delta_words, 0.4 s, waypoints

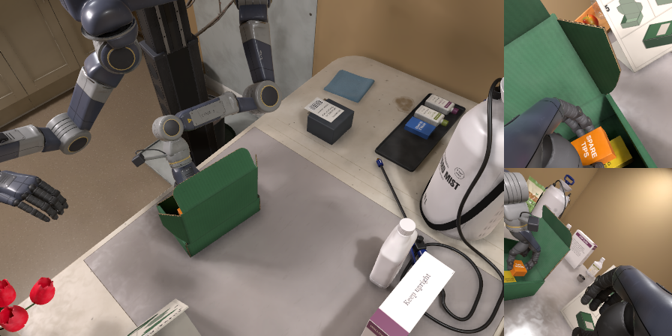R -503 719 507, 45 88 -13, 85 -47 -24, 31, tips 15 24 125, 21 70 126, 4 69 125, -13 70 121, -28 72 109. L -227 882 597, -13 99 -10, -62 0 79, 34, tips 15 -21 124, 24 -70 125, 6 -71 125, -10 -42 56, -22 -42 51. Base. Camera 1719, -5 76 64, 100 6 0

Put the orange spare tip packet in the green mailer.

R right 1 away 1 open 1t500500500i500500500l500500500 L right 2 down 43 tipaway 0 close 15t502478495i499511497m499510497r500500500l501501500 B500500500
